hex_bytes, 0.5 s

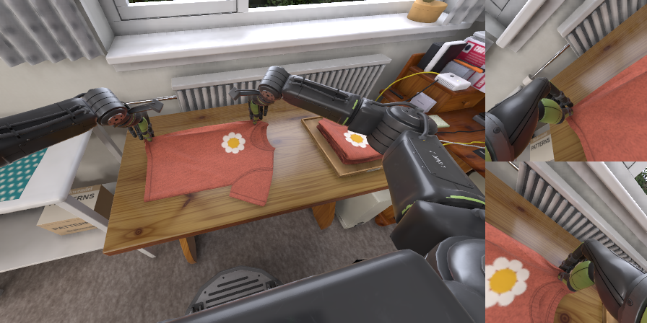R 42 444 554, -1 100 2, -22 -2 97, 0, tips 15 32 124, 21 47 125, 5 48 126, -12 47 122, -28 49 109. L -316 444 460, -1 100 2, 24 2 -97, 0, tips 15 -39 125, 22 -52 126, 3 -48 125, -12 -47 122, -28 -49 109. Base. Head -14 52. Camera 507, 0 79 62, 100 0 0

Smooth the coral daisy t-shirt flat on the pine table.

7F989387C800800800FFF80080080080080080080080080080080080080080080080A75C87D800800800FFF800800800800800800800800800800800800800800800800800800800800
